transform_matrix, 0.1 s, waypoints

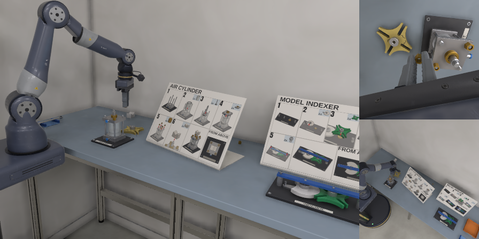R 463 -160 162, 0 1 -100, -92 -39 -1, 12. Base. Camera -584 -1074 523, 82 48 -30, 52 -85 5
matrix: 0.388 -0.922 0.003 0.463 -0.922 -0.388 0.008 -0.160 -0.006 -0.006 -1.000 0.162; gripper: 0.012
base: 0.000 0.000 0.000

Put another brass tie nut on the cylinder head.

matrix: 0.739 -0.673 -0.001 0.420 -0.673 -0.739 0.004 -0.179 -0.003 -0.002 -1.000 0.163; gripper: 0.000
base: 0.000 0.001 0.000
